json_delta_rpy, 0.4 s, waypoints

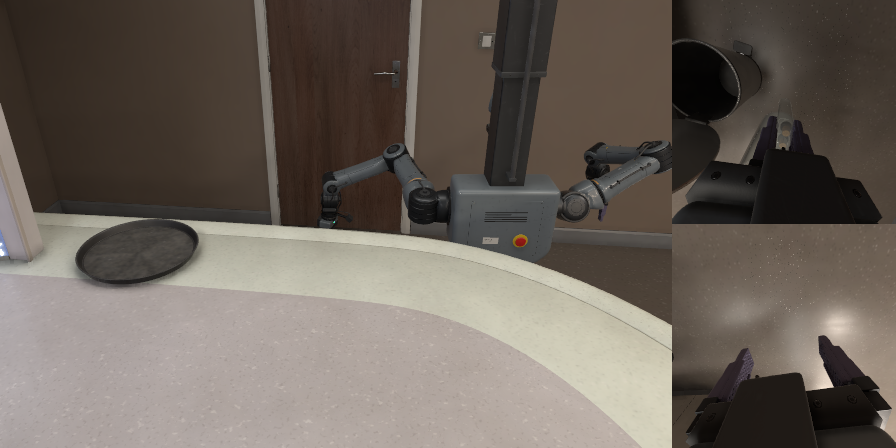R 400 -472 687, 0 0 -100, 0 -100 0, 94. L 398 601 563, 1 7 -100, 95 -32 -1, 22. Base. Camera -1718 468 1809, 88 4 -48, 4 -100 -2

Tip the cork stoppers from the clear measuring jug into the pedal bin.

{"right": {"position": {"x": 0.3, "y": -0.1, "z": -0.1}}, "left": {"position": {"x": -85.1, "y": 56.0, "z": 5.9}, "rotation": {"roll": 10.2, "pitch": -1.7, "yaw": 10.7}, "grip": 0.00}, "base": {"forward": -0.2, "left": 0.1, "turn_left": 0.0}}
